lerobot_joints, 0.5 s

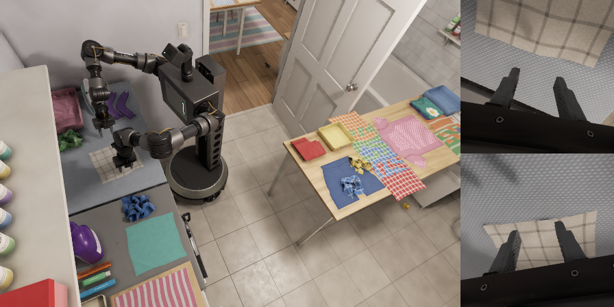R joints 118 23 -125 111 -55 8 89, 530 -175 931, 14 6 -99, -99 8 -14, 50. L joints 113 16 -119 101 -58 11 80, 555 112 931, 13 -9 -99, -99 8 -14, 50. Torso joints 680. Base. Camera 675 983 2238, -42 -38 -83, -77 64 9
{"right_j1.pos": 117.7, "right_j2.pos": 22.9, "right_j3.pos": -125.1, "right_j4.pos": 110.7, "right_j5.pos": -55.0, "right_j6.pos": 7.9, "right_j7.pos": 89.5, "right_grip.pos": 45, "left_j1.pos": 113.0, "left_j2.pos": 15.7, "left_j3.pos": -118.6, "left_j4.pos": 100.6, "left_j5.pos": -58.4, "left_j6.pos": 10.5, "left_j7.pos": 79.6, "left_grip.pos": 45, "t1.pos": 680.1, "forward.pos": 0.0, "left.pos": 0.0, "turn_left.pos": 0.0}

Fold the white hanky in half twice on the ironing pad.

{"right_j1.pos": 117.4, "right_j2.pos": 21.6, "right_j3.pos": -125.1, "right_j4.pos": 104.0, "right_j5.pos": -55.9, "right_j6.pos": 14.3, "right_j7.pos": 85.4, "right_grip.pos": 45, "left_j1.pos": 112.7, "left_j2.pos": 13.4, "left_j3.pos": -119.1, "left_j4.pos": 93.2, "left_j5.pos": -59.7, "left_j6.pos": 16.9, "left_j7.pos": 75.3, "left_grip.pos": 45, "t1.pos": 680.0, "forward.pos": 0.0, "left.pos": 0.0, "turn_left.pos": 0.0}
